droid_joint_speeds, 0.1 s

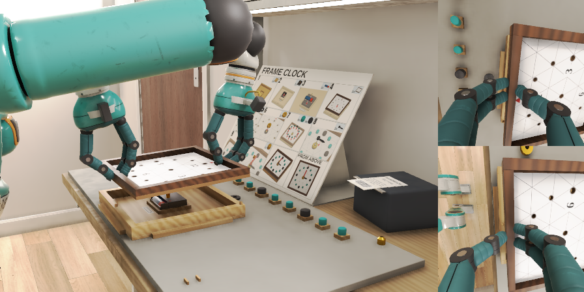R joints 121 41 -75 133 87 -91 116, 338 -5 106, 21 2 -98, 98 5 21, 7, tips 0 -13 145, 12 10 147, -12 10 146. L joints 123 25 -81 54 -71 96 -122, 550 -35 109, -22 0 -98, -98 -4 22, 7, tips 0 14 146, 12 -10 146, -12 -11 146. Torso joints 378. Base. Camera 121 -825 337, 46 86 -22, 88 -47 -1

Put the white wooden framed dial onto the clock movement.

[0.01, -0.04, 0.00, -0.03, 0.00, -0.01, 0.02, 1.00, 0.000, 0.000, 0.000, 0.000, 0.000, 0.000, 0.000, 0.000, 0.000, 0.02, -0.01, -0.01, 0.01, -0.02, 0.02, -0.08, 1.00, 0.000, 0.000, 0.000, 0.000, 0.000, 0.000, 0.000, 0.000, 0.000, 0.000, 0.000, 0.000, 0.00]
